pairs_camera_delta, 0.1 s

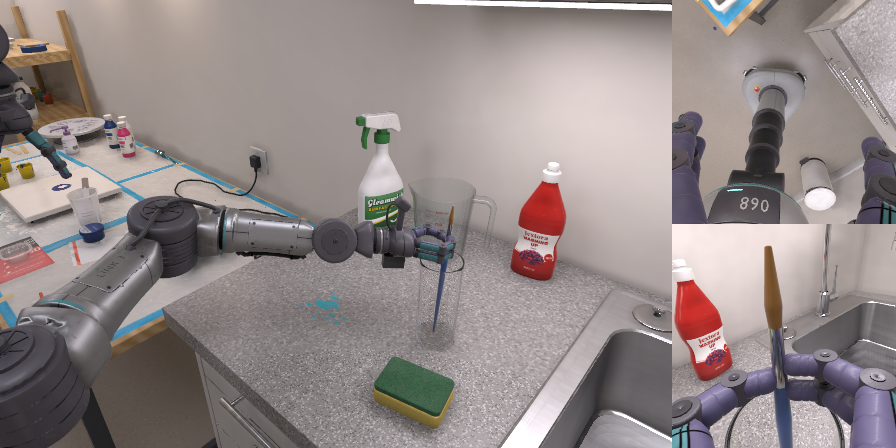R 167 26 654, 100 2 9, 7 46 -88, 2, tips 0 -9 83, 8 5 84, -8 5 84. L -418 -69 624, 3 87 48, 100 -3 0, 83, tips 0 50 96, 8 -49 97, -8 -49 97. Camera 525, -3 -87 -48

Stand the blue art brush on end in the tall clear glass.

R: position x=+0 y=+0 z=+1 rotation rx=-0.1 ry=+0.0 rz=+0.1 grip=-2 thumb thumb_x=+0 thumb_y=+8 thumb_z=-5 index index_x=+0 index_y=-6 index_z=-4 middle middle_x=+0 middle_y=-7 middle_z=-4 | L: position x=+0 y=+0 z=+0
